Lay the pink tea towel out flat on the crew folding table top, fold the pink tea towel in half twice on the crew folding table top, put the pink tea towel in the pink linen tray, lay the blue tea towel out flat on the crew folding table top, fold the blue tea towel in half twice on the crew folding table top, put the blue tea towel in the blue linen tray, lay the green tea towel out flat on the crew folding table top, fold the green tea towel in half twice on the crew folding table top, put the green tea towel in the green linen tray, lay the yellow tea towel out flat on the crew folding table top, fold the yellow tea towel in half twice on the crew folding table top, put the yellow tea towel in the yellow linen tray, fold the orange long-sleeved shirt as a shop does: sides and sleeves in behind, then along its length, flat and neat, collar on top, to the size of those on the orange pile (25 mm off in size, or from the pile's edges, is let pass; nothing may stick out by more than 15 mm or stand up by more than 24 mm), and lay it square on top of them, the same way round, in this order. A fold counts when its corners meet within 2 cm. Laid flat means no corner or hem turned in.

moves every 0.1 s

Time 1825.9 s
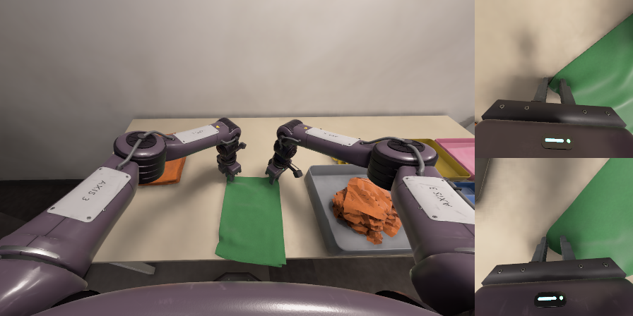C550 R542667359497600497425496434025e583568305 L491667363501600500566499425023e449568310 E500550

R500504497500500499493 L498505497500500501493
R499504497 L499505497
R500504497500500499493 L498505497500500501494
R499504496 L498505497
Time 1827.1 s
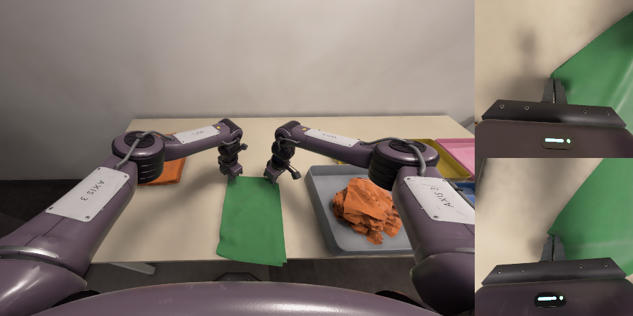C550 R541667357498600498425497434003e584568305 L493667361500600500566500425002e448568310 E500550

hold
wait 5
R499504497500500500500 L499504497500500500500
R499503498 L498503499
R499501500502500499500 L497502501501500501500
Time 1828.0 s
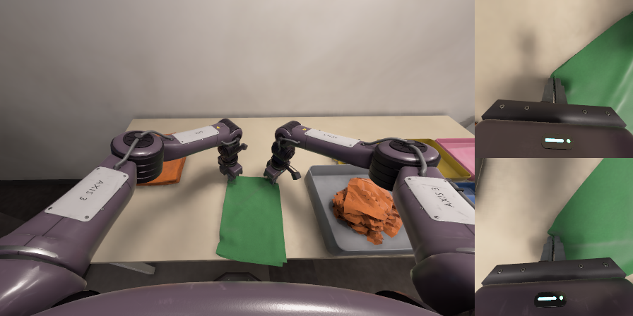C550 R541667356498600498425497434003e584568305 L492667361501600500566500425002e448568310 E500550

R498500503504500498500 L496500504503500501500
R497498508504500498500 L495499507504499501500
R496497511504499498500 L494498508503499500500
R496498513504498499500 L494498509503498500500
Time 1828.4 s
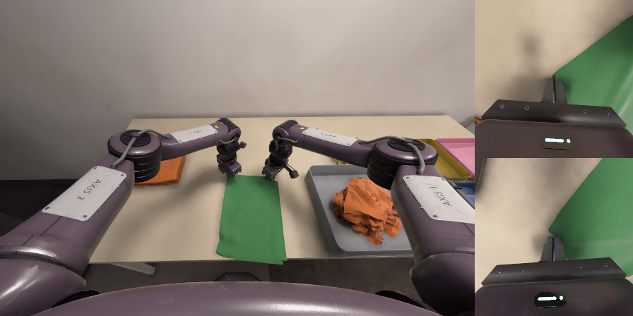C550 R539666360500600504426503433003e583568305 L491666364500600504567504426002e447567310 E500550

R496499515503498500500 L494499510503498500500
R496499516503498500500 L495499510503498500500
R495499517503498500500 L494500510503497500500
R495499516503497499500 L494500509
